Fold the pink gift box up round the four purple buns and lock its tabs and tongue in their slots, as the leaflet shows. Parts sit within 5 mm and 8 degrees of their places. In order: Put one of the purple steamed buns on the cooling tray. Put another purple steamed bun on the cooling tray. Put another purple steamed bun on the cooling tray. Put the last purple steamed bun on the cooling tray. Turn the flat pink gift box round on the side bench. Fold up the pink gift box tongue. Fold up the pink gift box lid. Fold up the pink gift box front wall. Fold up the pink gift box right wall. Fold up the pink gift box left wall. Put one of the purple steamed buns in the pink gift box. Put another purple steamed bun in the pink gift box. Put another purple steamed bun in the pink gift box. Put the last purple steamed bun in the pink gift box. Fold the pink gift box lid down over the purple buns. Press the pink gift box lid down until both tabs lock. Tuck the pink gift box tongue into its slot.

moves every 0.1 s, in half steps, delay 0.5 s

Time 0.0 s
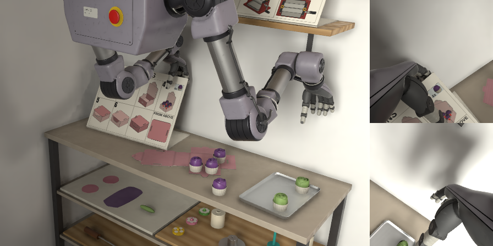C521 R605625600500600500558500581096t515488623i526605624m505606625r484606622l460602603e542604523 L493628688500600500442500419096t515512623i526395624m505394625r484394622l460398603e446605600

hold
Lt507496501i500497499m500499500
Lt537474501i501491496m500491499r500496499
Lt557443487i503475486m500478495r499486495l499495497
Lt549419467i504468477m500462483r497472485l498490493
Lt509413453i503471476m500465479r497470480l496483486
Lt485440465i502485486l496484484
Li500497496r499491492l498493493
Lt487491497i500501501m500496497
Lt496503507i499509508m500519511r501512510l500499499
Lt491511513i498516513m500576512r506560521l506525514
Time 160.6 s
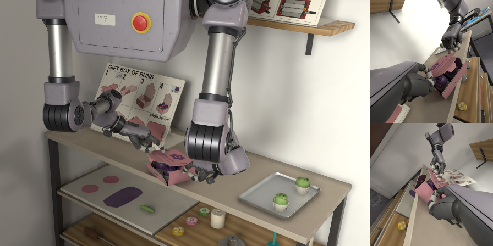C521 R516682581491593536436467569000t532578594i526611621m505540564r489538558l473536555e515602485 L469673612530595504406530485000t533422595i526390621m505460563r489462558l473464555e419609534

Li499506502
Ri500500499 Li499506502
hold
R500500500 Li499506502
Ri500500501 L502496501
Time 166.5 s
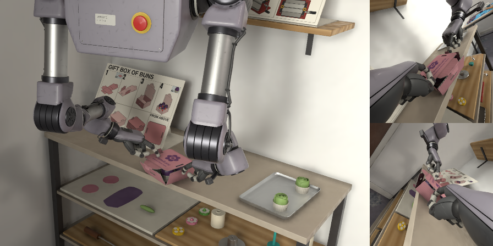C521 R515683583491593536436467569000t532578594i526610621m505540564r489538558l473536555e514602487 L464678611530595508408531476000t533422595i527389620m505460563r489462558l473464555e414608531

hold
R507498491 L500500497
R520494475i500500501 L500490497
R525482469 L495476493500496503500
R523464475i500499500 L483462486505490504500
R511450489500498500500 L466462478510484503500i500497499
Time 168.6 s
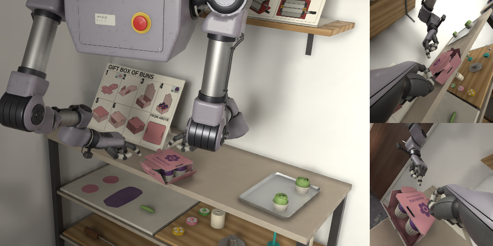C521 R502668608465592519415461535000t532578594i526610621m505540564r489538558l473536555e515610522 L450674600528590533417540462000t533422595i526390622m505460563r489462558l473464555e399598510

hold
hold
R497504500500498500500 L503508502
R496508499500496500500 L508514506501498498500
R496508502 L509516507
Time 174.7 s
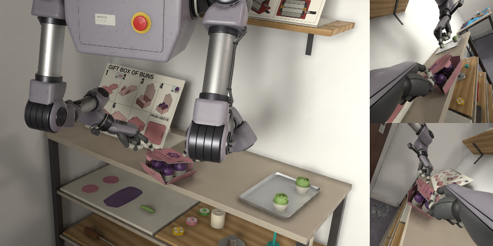C521 R516668578480595522443470576000t532578594i526610621m505540564r489538558l473536555e516599480 L459671610530595505406531484000t533422595i526390622m505460563r489462558l473464555e407608532

R481520521503500502500
R489492514 Li500500501
R491482511
R489480514
R488484516 L500500500
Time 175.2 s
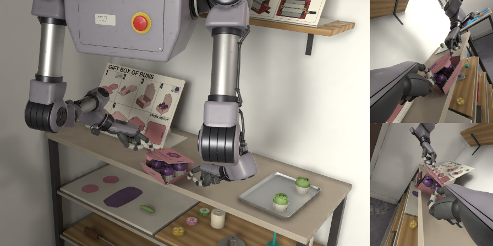C521 R518687577477594525447467578000t532578594i526610621m505540564r489538558l473536555e522602484 L459671611530595505406531484000t533422595i526390621m505460563r489462558l473464555e408608532

R488486516
R485488519
R485492519
R490496513
hold
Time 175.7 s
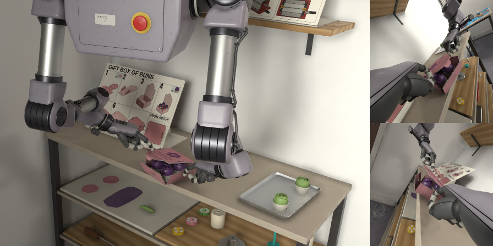C521 R514685581477594525447466578000t532578594i526610621m505540564r489538558l473536555e518603488 L459671611530595505406531484000t533422595i526390621m505460563r489462558l473464555e408608532

Ri500502499 L501500498i500500499
hold
hold
Ri500502500
Li500500501
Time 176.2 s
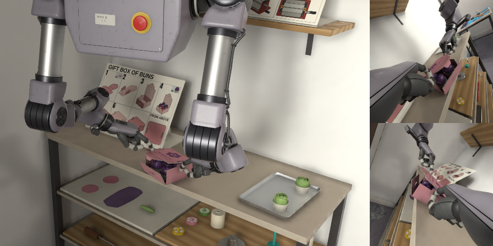C521 R511683585477594525447466578000t532578594i526609622m505540564r489538558l473536555e513604491 L459671610530595505406531484000t533422595i526390622m505460563r489462558l473464555e408608532

L498504499
R497500500i500502499 L498506499
L500508497
L500508497
Ri500501500 L500510497
L498510499
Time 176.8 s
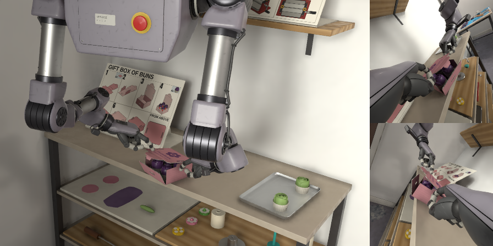C521 R511683585477594525447466578000t532578594i526611621m505540564r489538558l473536555e514604491 L459671610530595505406531484000t533422595i527389621m505460563r489462558l473464555e408608532

L498508499
Ri500502499 L498506499
Li500500499
hold
Ri500501499 Li500501500
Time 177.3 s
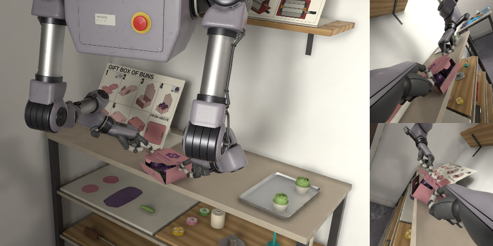C521 R511683585477594525447466578000t532578594i527611621m505540564r489538558l473536555e513604491 L459673610530595505406531484000t533422595i527389621m505460563r489462558l473464555e408608532

hold
R500502500i500499500
R501506498i500499500 L500504500
R501510498i500499500 L498508499
R501510498i500499500 L498510499
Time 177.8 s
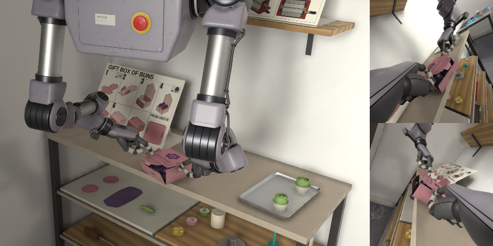C521 R511683585477594525447466578000t532578594i527612621m505540564r489538558l473536555e513604491 L459674609530595505406531484000t533422595i527389621m505460563r489462558l473464555e407608532

L497510500
L498510499
L498510499i500501501
L498510499
hold
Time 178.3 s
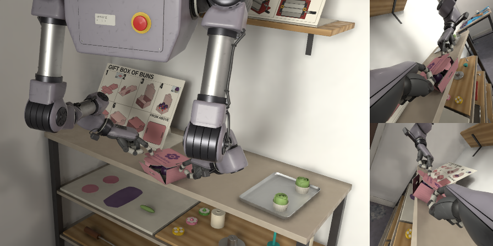C521 R511684585477594526447466578000t532578594i526610621m505540564r489538558l473536555e514604491 L459676609530595505406531484000t533422595i526390621m505460563r489462558l473464555e407608533

hold
hold
R514478486502496501500 L501490498
R523454477502492501500 L497480498502502501500i500503501
R512442492503484500500 L476472481504510501500
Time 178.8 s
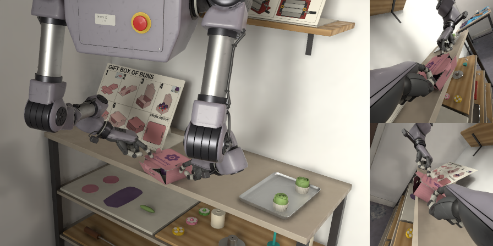C521 R511684584477594526447466578000t532578594i526610621m505540564r489538558l473536555e514604491 L458678609530595505406531484000t533422595i527388621m505460563r489462558l473464555e407608533

R486444517504478501500 L448472466509520502500i500500499
R464464535506474502500 L428486456513526500500i500499499
R456490539509474502500 L432506454516524500500
R457512542509472502500 L455530472520510501500i500499500
R461528536506474502500 L487552497522490502500
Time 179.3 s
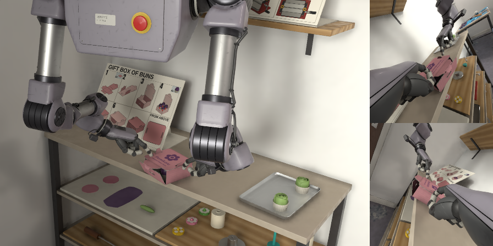C521 R514676582475594525442465574000t532578594i526610621m505540564r489538558l473536555e518603486 L457674607530595506406531488000t533422595i526391622m505460563r489462558l473464555e404607531

R480520522503484502500 L516564518520476503500
R495506506 L527558527516474505500
L522536517510482503500
L509512507
hold
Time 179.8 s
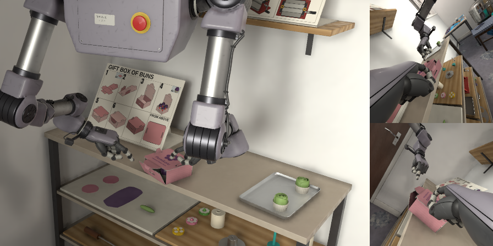C521 R503675592468591524427459555000t532578594i526610621m505540564r489538558l473536555e514607501 L443678600530594518405530503000t533422595i526390621m505460563r489462558l473464555e391602526

hold
hold
hold
R501516498 L506492505
R502528497 L512486507
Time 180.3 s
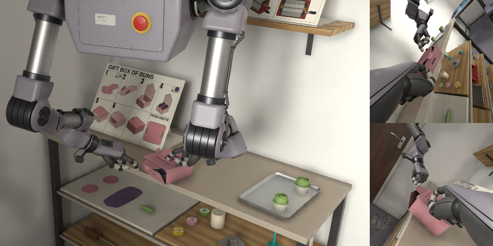C521 R502675592466591524426459553000t532578594i526610621m505540564r489538558l473536555e514607502 L447686604525592529404528493000t533422595i526390621m505460563r489462558l473464555e398604525

R504520498 L517486511
L516488512
R500502500i500498501 L516490515
Ri500498501 L517492514
L511494509
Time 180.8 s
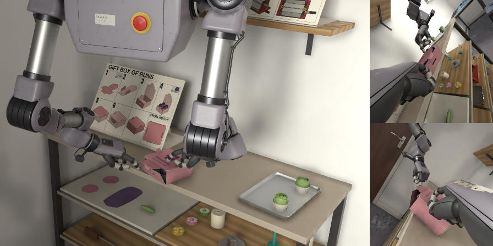C521 R503679592466591524426459553000t532578594i526610621m505540564r489538558l473536555e515608503 L448685605525592529404528493000t533422595i526390621m505460563r489462558l473464555e400604525

Ri500498502
R498506499
R498510499
Ri500497501
L496500499i500498500
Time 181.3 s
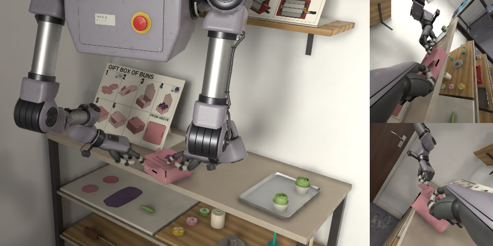C521 R503679592466591524426458553000t532578594i527611620m505540564r489538558l473536555e515608503 L452682608525592529404528493000t533422595i526391621m505460563r489462558l473464555e403605526

Ri499495501 L482492488493502499500
L469480478486504499500
L475462477482504501500i500501500
R498506499i499494502 L495452481480506502500
L521464476483504502500
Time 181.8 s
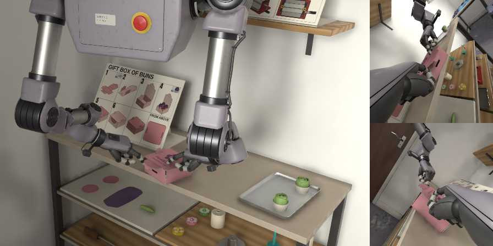C521 R503680592466591525427458553000t532578594i527613621m505540564r489538558l473536555e516608503 L452682608525592529404528493000t533422595i526390621m505460563r489462558l473464555e403605526

L538484469489502501500
Ri499494503 L548498462493502502500
L544504464
Ri499493503 L527502478
Ri499491503
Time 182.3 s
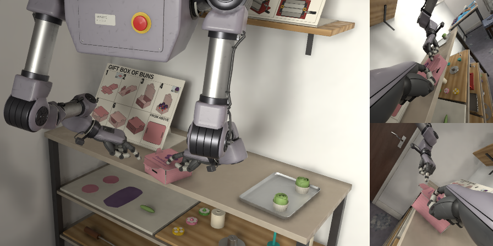C521 R503680592465590525427457553000t532578594i527612620m505540564r489538558l473536555e516608504 L449673602525596514404526493000t533422595i526390621m505460563r489462558l473464555e399604523

Ri499491504 L499500502
Ri499491504
Ri499491503 L500502500
Ri499490503 L498512503500502500500
L495524506
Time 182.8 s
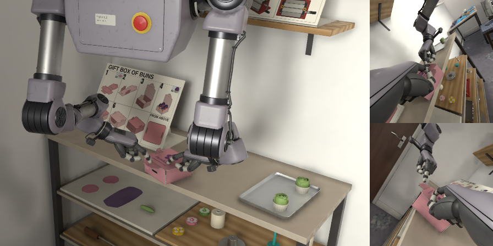C521 R503680592465591525427457553000t532578594i527613620m505540564r489538558l473536555e516608504 L458673595524596511403525493000t533422595i526390621m505460563r489462558l473464555e411603517

L496526505503502500500
Ri499490503 L498524499505500497500
L502524501505498497500
L505524504507498498500
Ri499490503 L508522506506498499500i500503501
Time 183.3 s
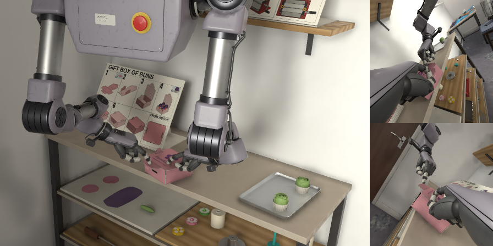C521 R503680592465590525427457553000t532578594i527612621m505540564r489538558l473536555e516608504 L458676596524596510403525494000t533422595i526390621m505460563r489462558l473464555e410604520

L508518506506498499500
L509514507
Ri499489504 L511510506503498500500i500502501
L512506507
L511502506i500501500
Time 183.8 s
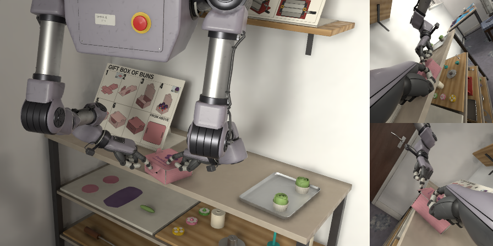C521 R503680592465590525427457553000t532578594i527611621m505540564r489538558l473536555e516608504 L458681596527595515404528494000t533422595i527388621m505460563r489462558l473464555e409604521

hold
Li500498499
Ri499489503
Ri499488503
hold
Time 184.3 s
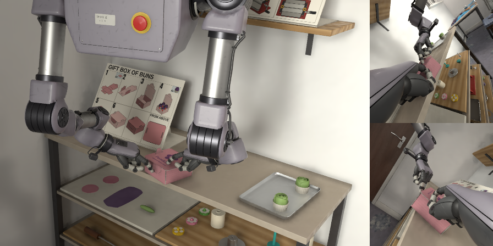C521 R503680592465590525427457553000t532578594i527611621m505540564r489538558l473536555e516608504 L461684598528594518405529494000t533422595i526393622m505460563r489462558l473464555e412605523

R501504498 L503500502i500497499
R501498498i499489504
R501492496i499489504 Li500497499
R501482496498500496500 Li500497499
R500466497i499493502 L500500503i500497499
R503448502i500500499 L504500508i500499500
R528436504497502495500i501507498 L507500513
R552430505493506489500i501510497 L514500514i500501500
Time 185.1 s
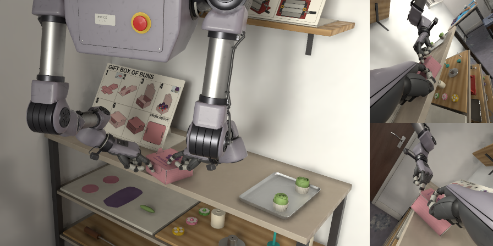C521 R503678592466591525427458553000t532578594i526605623m505540564r489538558l473536555e515608503 L461684599528594518405529494000t533422595i526391621m505460563r489462558l473464555e412605523

R563432504490508487500i501508498 L517500514i500501500
R559438503490508490500 L516500515
R536462503495504493500 L513498513
L508500506
L494500495
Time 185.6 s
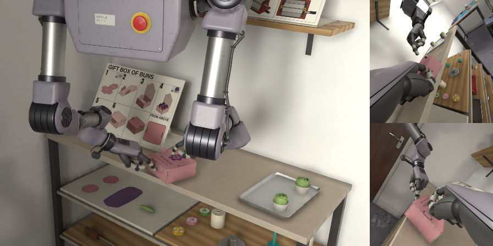C521 R507666592470592523426462555000t532578594i526604623m505540564r489538558l473536555e514607499 L462684601528594518405529494000t533422595i527389621m505460563r489462558l473464555e413606525

L480496487
R500500500 L458470482
L441440484499498502500
L446418503496496505500
L463406524494496508500
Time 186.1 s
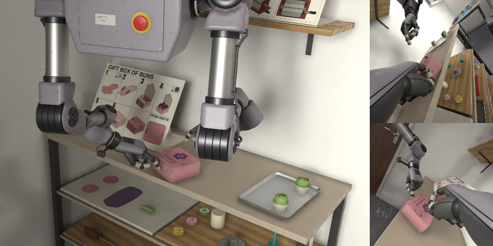C521 R517656593477595519426470560000t532578594i526610622m505540564r489538558l473536555e520607497 L466684603528594518405529494000t533422595i526390621m505460563r489462558l473464555e416607527

L476404534492494507500
L477410533492494507500
L482444519
hold
hold
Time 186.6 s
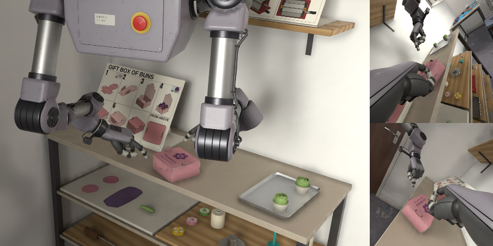C521 R517656593477595519426470560000t532578594i526610622m505540564r489538558l473536555e521607497 L454670602525595517404526492000t533422595i526390621m505460563r489462558l473464555e406604520

hold
hold
hold
hold
hold
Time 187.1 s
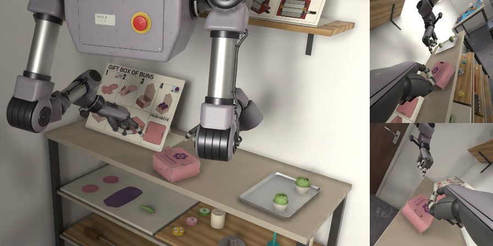C521 R517656593477595519426470560000t532578594i526610622m505540564r489538558l473536555e520607497 L450655607521597514403522488000t533422595i526390621m505460563r489462558l473464555e400604522

hold
hold
hold
hold
hold
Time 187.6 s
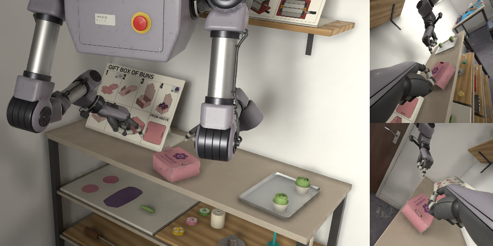C521 R517656593477595519426470560000t532578594i526610622m505540564r489538558l473536555e520607497 L450655607521597514403522488000t533422595i526390621m505460563r489462558l473464555e400604522

hold
hold
hold
hold
hold
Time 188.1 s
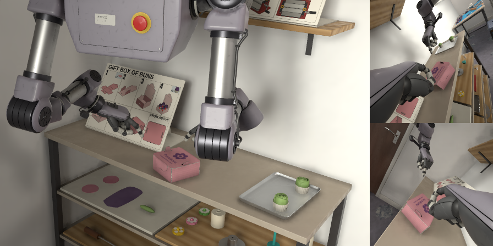C521 R517656593477595519426470560000t532578594i526610622m505540564r489538558l473536555e520607497 L450655607521597514403522488000t533422595i526390621m505460563r489462558l473464555e400604522

done
